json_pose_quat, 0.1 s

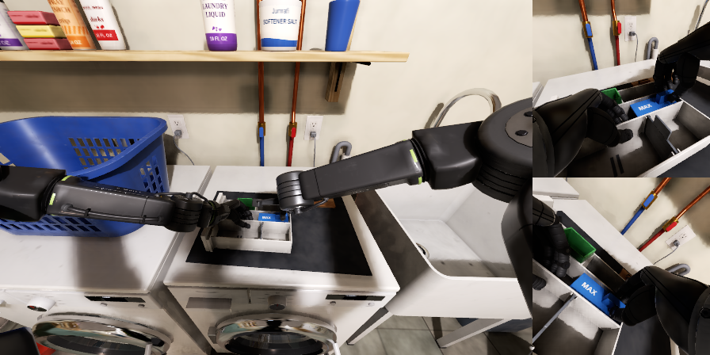R 512 9 71, 0 0 -100, 100 6 0, 13, tips 13 25 104, 18 51 106, 3 52 105, -10 52 102, -23 54 92. L 483 111 55, 1 -60 -80, -100 -2 0, 13, tips 13 -27 105, 18 -52 105, 4 -51 105, -10 -52 102, -23 -54 92. Base. Camera 140 12 481, 80 10 -59, 13 -99 0
{"right": {"position": [0.512, 0.009, 0.071], "rotation": [0.001, -0.687, -0.726, -0.002], "gripper": 0.013, "thumb": [0.013, 0.025, 0.104], "index": [0.018, 0.051, 0.106], "middle": [0.003, 0.052, 0.105], "ring": [-0.010, 0.052, 0.102], "little": [-0.023, 0.054, 0.092]}, "left": {"position": [0.483, 0.111, 0.055], "rotation": [0.222, 0.675, -0.665, 0.229], "gripper": 0.013, "thumb": [0.013, -0.027, 0.105], "index": [0.018, -0.052, 0.105], "middle": [0.004, -0.051, 0.105], "ring": [-0.010, -0.052, 0.102], "little": [-0.023, -0.054, 0.092]}, "base": [0.000, 0.000, 0.000]}

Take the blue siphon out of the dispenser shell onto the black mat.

{"right": {"position": [0.512, 0.009, 0.072], "gripper": 0.006, "thumb": [0.013, 0.028, 0.104], "index": [0.018, 0.045, 0.106], "middle": [0.003, 0.047, 0.105], "ring": [-0.010, 0.046, 0.102], "little": [-0.023, 0.048, 0.092]}, "left": {"rotation": [0.223, 0.675, -0.665, 0.228], "gripper": 0.005, "thumb": [0.013, -0.031, 0.105], "index": [0.018, -0.048, 0.105], "middle": [0.004, -0.047, 0.105], "ring": [-0.010, -0.047, 0.102], "little": [-0.023, -0.048, 0.092]}}
